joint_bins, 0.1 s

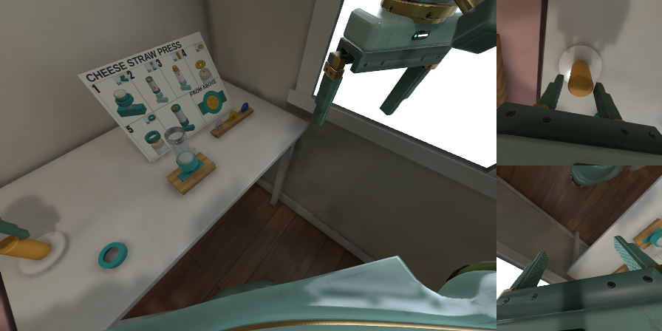R joints 122 56 -78 126 -110 135 -155, 345 -225 336, 0 0 -100, 0 100 0, 110. L joints 86 96 -90 115 114 -94 -93, 346 487 94, 0 0 -100, 63 -78 0, 51. Torso joints 305. Base. Camera 151 -15 511, 57 -12 -81, -20 -98 0

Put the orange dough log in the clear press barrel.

128 128 128 128 128 128 128 255 128 128 128 128 128 128 128 118 128 128 128 128
